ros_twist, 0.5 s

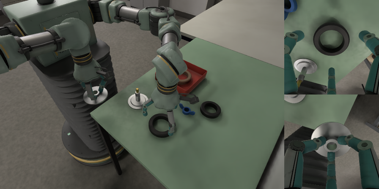R 353 -65 124, 0 0 -100, -18 -98 0, 29, tips 0 -22 146, 20 11 145, -21 11 145. L 599 56 73, 0 0 -100, 86 -50 0, 122, tips 0 69 147, 60 -34 147, -60 -34 147. Camera 804 -247 582, -49 47 -73, 72 69 -3

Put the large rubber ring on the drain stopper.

right_twist: {linear: {x: 0.000, y: 0.000, z: 0.000}, angular: {x: 0.00, y: 0.00, z: 0.00}}
right_gripper: {position: 0.014}
right_thumb: {thumb_x: 0.000, thumb_y: 0.000, thumb_z: 0.000}
right_index: {index_x: 0.000, index_y: 0.000, index_z: 0.002}
right_middle: {middle_x: 0.000, middle_y: 0.000, middle_z: 0.000}
left_twist: {linear: {x: -0.003, y: 0.000, z: -0.087}, angular: {x: 0.00, y: 0.00, z: 0.00}}
left_gripper: {position: 0.122}
left_thumb: {thumb_x: 0.000, thumb_y: 0.000, thumb_z: 0.000}
left_index: {index_x: 0.000, index_y: 0.000, index_z: 0.000}
left_middle: {middle_x: 0.000, middle_y: 0.000, middle_z: 0.000}
